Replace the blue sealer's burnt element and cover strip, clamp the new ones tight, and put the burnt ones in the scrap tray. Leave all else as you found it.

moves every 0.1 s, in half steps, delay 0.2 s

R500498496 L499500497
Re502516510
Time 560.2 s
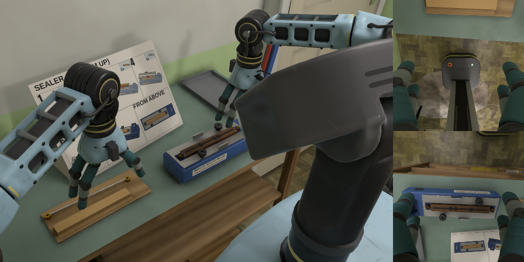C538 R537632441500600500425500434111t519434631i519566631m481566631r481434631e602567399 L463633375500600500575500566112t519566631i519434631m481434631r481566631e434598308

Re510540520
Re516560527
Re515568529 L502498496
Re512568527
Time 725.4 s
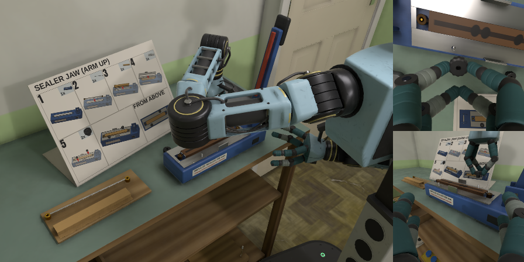C538 R568667450402502519519499598111t519434631i519566631m481566631r481434631e698666435 L518662478500600500432500426018t518517630i519483631m481496626r481507627e505614403

L437514493501518503500
L445520494501514503500
L458532496
L467544496
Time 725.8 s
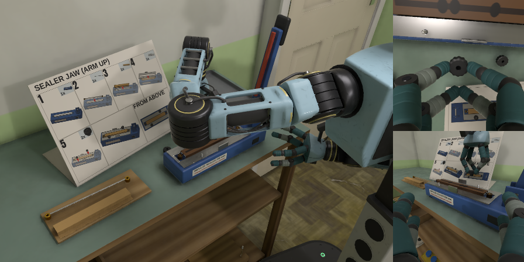C538 R568667449402502519519499598111t519434631i519566631m481566631r481434631e698666435 L506663477500600500424500435018t518517630i519483631m481496626r481507627e505612401

L481552498
L491552500
L500550500
L503548499
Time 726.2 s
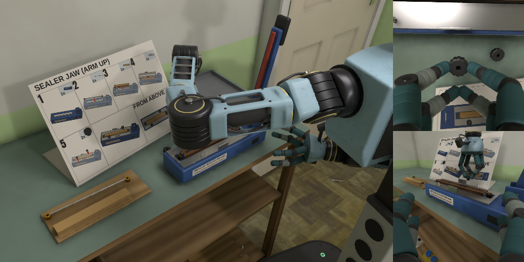C538 R568667449402502519519499598111t519434631i519566631m481566631r481434631e698666435 L499670476500600500422500438018t518517630i519483631m481496626r481507627e505613400

L504548500
L502544501
L503530499
L502514501
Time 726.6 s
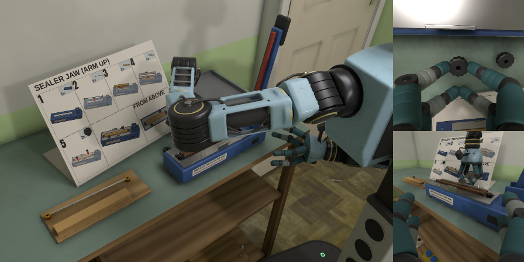C538 R568667449402502519519499598111t519434631i519566631m481566631r481434631e698666435 L499679476500600500422500438018t518517630i519483631m481496626r481507627e505615401

hold
hold
hold
L503500499
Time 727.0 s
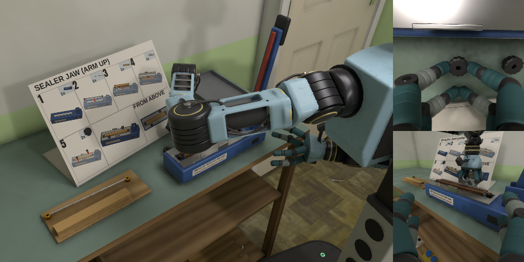C538 R568667450402502519519499598111t519434631i519566631m481566631r481434631e698666435 L499683476500600500422500438018t518517630i519483631m481496626r481507627e505616401

hold
L503502497
hold
L501502498
L500502500
L500504500
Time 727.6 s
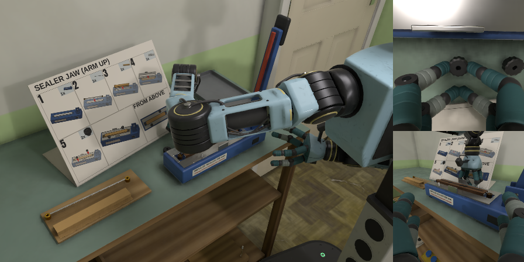C538 R568667449402502519519499598111t519434631i519566631m481566631r481434631e698666435 L499683476500600500422500438018t518517630i519483631m481496626r481507627e505616401

hold
L503502499
L503502499
L503504499
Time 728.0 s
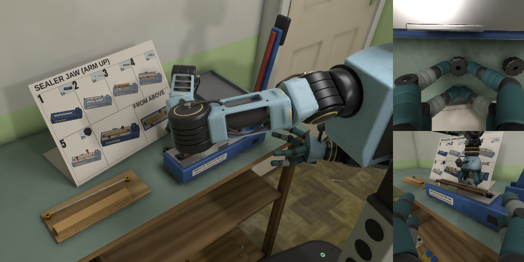C538 R568667450402502519519499598111t519434631i519566631m481566631r481434631e698666435 L499684476500600500422500438018t518517630i519483631m481496626r481507627e505616401

hold
L503502499
L503498499
hold
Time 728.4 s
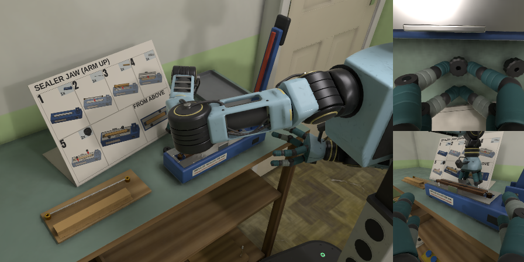C538 R568667449402502519519499598111t519434631i519566631m481566631r481434631e698666435 L499685476500600500422500438018t518517630i519483631m481496626r481507627e505617401

hold
hold
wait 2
Lt500491497i500515494m500507497r500493497
Lt500498499i500503499m500501499r500499499
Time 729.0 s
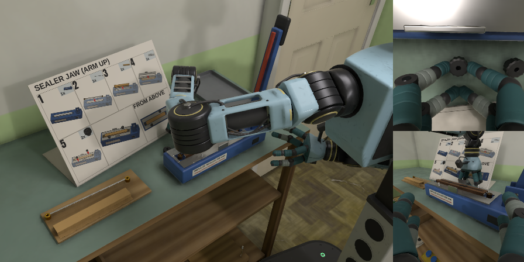C538 R568667449402502519519499598111t519434631i519566631m481566631r481434631e698666435 L499685476500600500422500438019t518517630i519482631m481495627r481507627e505617401

Lt500502500i500498500m500498500r500502500
Lt500504500i500496500m500496500r500504500
Lt500506500i500495500m500490501r500508501
Lt500506501i500495500m500487503r500511503
Lt500503500i500497500m500487503r500511503
Lt500501501m500490503r500509503
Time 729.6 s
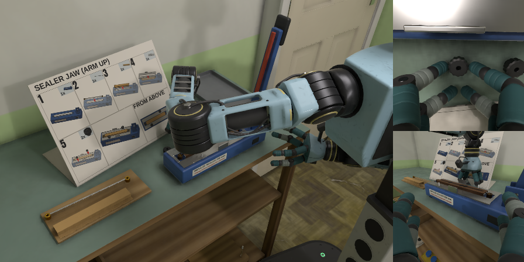C538 R568667449402502519519499598111t519434631i519566631m481566631r481434631e698666435 L499685476500600500422500438028t518522630i519478631m481489627r481513628e505617401

L502494501
L502482501m500496501
L502472501r500502500
L504464502
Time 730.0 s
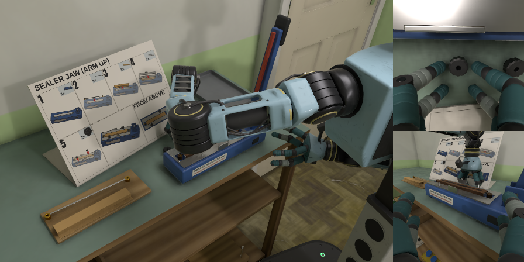C538 R568667449402502519519499598111t519434631i519566631m481566631r481434631e698666435 L499684476500600500422500438032t518524631i519476631m481478631r481522631e505617401

L503462499r500501500
L503460499
L501464498
L503476499
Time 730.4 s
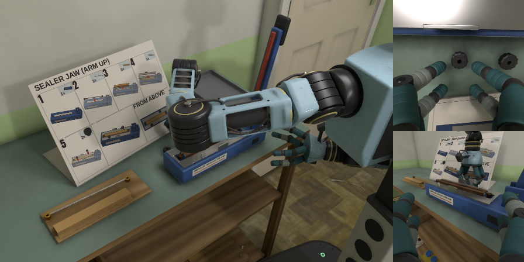C538 R568667450402502519519499598111t519434631i519566631m481566631r481434631e698666435 L499679476499600500422500438032t518524631i519476631m481477631r481524631e505615401

L503488499
hold
hold
L506480496500510500500
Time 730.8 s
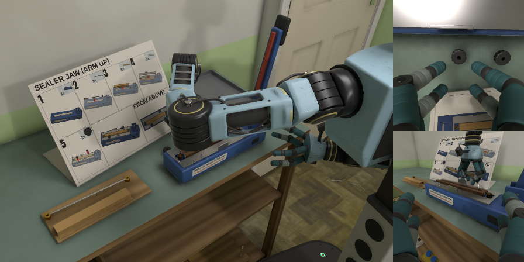C538 R568667449402502519519499598111t519434631i519566631m481566631r481434631e698666435 L499675476499600500422500438032t518524631i519476631m481477631r481524631e505614400

L510464492500520500500
L516450490500528500500
L517450488500532500500t500501499i500499500m500498500r500502500
L519454487498534499500
L521462488498534499500t500504500i500496500m500495500r500505500
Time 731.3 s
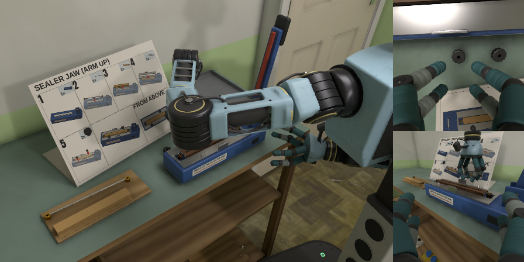C538 R568667450402502519519499598111t519434631i519566631m481566631r481434631e698666435 L500670475499600500416500445032t518524631i519476631m481477631r481524631e505612399

L524472487498536499500i500496500
L526478486500538500500t500506500i500493500m500494500r500506500
L526482486500540500500i500495500
L527484484500540500500t500505500i500494500m500494500r500505500
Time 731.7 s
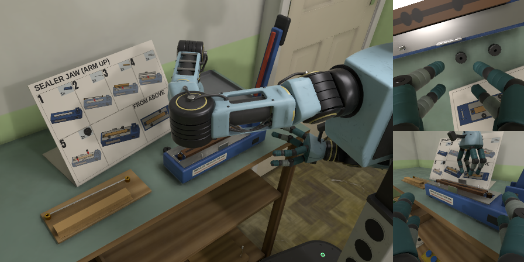C538 R568667449402502519519499598111t519434631i519566631m481566631r481434631e698666435 L504664473500600500407500463038t518527631i519473631m481473631r481528631e505608397

L527486484500542500500t500504500i500495500m500495500r500505500
L529488485499542497500t500506500i500494500m500494500r500506500
L529490485499542497500t500505500i500495500m500495500r500506500
L527494484500542500500t500505500i500495500m500494500r500506500
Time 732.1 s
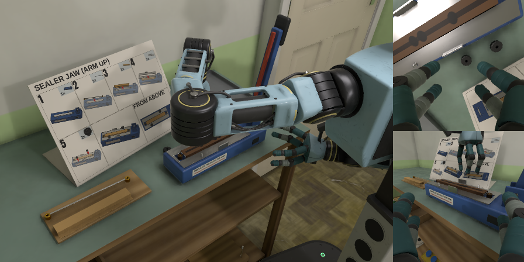C538 R568667449402502519519499598111t519434631i519566631m481566631r481434631e698666435 L508661471499600500401499486050t518533631i519467631m481467631r481533631e506605394

L527494484500542500500t500505500i500494500m500494500r500506500
L527496484500542500500t500505500i500494500m500494500r500505500
L526496486500542500500t500506500i500494500m500494500r500506500
L526500486500542500500t500505500i500495500m500495500r500505500
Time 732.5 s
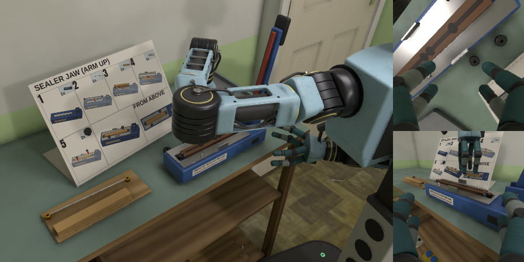C538 R568667449402502519519499598111t519434631i519566631m481566631r481434631e698666435 L512660468500600500401500511062t518539631i519461631m481461631r481539631e507601392

L526500486498540499500t500506500i500494500m500494500r500506500
L528502487498540499500t500505500i500495500m500495500r500505500
L526504488500538500500t500505500i500494500m500494500r500506500
L524508487500536500500t500505500i500494500m500495500r500505500
